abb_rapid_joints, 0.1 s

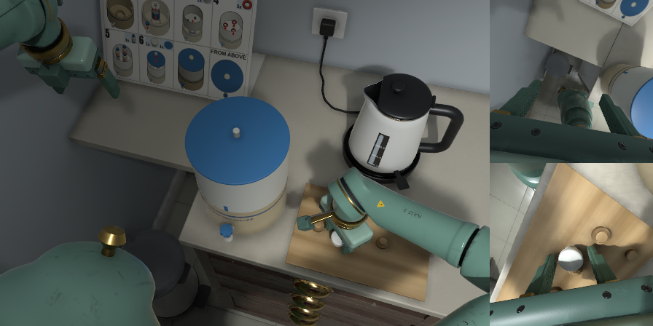R joints 96 60 -111 117 -124 86 87, 404 -284 34, 0 0 -100, 81 58 0, 50. L joints 123 37 -92 89 147 -123 96, 508 198 344, 16 0 -99, 0 -100 0, 93. Torso joints 363. Camera 60 -184 919, 49 12 -86, 14 -99 -6
T_ROB_R: MoveAbsJ [96.5,60.2,-110.6,116.6,-123.7,85.9,87.1], vmax, fine, tool0;
T_ROB_R: g_MoveTo 50.2;
T_ROB_L: MoveAbsJ [123.4,37.1,-92.0,89.2,147.4,-123.2,95.6], vmax, fine, tool0;
T_ROB_L: g_MoveTo 92.7;
Set_torso [363.2];

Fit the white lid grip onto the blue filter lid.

T_ROB_R: MoveAbsJ [96.5,60.3,-110.6,116.6,-123.7,85.8,87.0], vmax, fine, tool0;
T_ROB_L: MoveAbsJ [122.8,33.8,-92.5,83.4,148.6,-124.5,93.9], vmax, fine, tool0;
T_ROB_L: g_MoveTo 100.7;
